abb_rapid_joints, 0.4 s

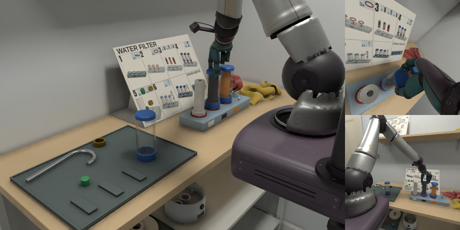R joints -3 33 -47 108 53 16 -29, 482 -298 177, 0 1 -100, 66 -75 0, 48, tips 14 14 124, 24 78 125, 6 77 125, -10 41 57, -22 41 51. Torso joints 755. Base. Camera -124 648 484, 60 -70 -39, -76 -65 0
MoveAbsJ [-3.0,33.4,-46.6,108.4,53.1,16.4,-29.3], vmax, fine, tool0;
g_MoveTo 48.1;
Set_thumb [13.8,14.3,124.3];
Set_index [24.1,77.8,125.3];
Set_middle [5.6,76.9,124.9];
Set_ring [-9.9,41.1,56.8];
Set_little [-21.6,41.1,51.3];
Set_torso [754.9];
Set_base [0.0,0.0,0.0];

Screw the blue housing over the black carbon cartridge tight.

MoveAbsJ [-15.6,41.5,-60.7,107.3,49.8,20.7,-9.7], vmax, fine, tool0;
g_MoveTo 33.2;
Set_thumb [18.7,51.0,114.2];
Set_index [22.0,59.7,121.7];
Set_middle [5.2,59.6,119.8];
Set_ring [-10.1,43.3,55.6];
Set_little [-21.2,41.0,51.3];
